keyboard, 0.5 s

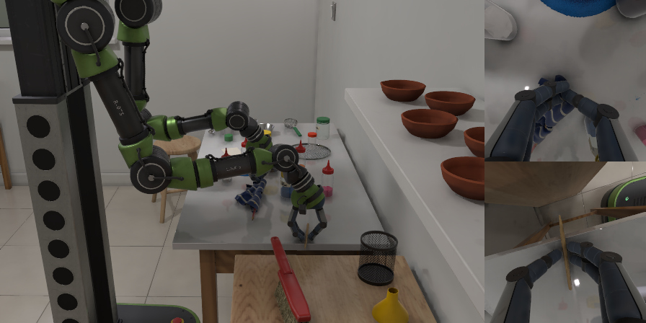R 170 711 1230, 0 100 0, -98 0 21, 9, tips 0 -14 145, 12 11 145, -12 13 146. L 51 690 1577, 0 100 0, 98 0 22, 0, tips 0 3 141, 12 -2 143, -12 -8 145. Base. Camera 728, 0 37 93, 100 1 0

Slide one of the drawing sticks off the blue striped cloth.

R> r3 s1 z5 thumb 0 -1 1 index 0 3 1 middle 0 1 1
